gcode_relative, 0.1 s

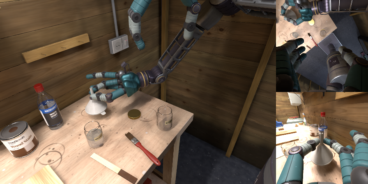R 876 1 141, 51 86 -7, 86 -51 0, 12, tips 0 -23 231, 37 124 232, 0 17 234, -37 125 232. L 561 -127 435, 0 0 -100, -65 -76 0, 144, tips 0 88 232, 37 -85 234, 0 -85 234, -37 -85 234. Camera 244 362 604, 56 -60 -56, -76 -65 -7

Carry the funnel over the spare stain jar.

T1 G91 G1 X-0.4 Y-0.2 Z3.5 A0.0 B0.0 C0.0 S0.0
T2 G91 G1 X0.0 Y0.0 Z0.0 A0.0 B0.0 C0.0 S145.1
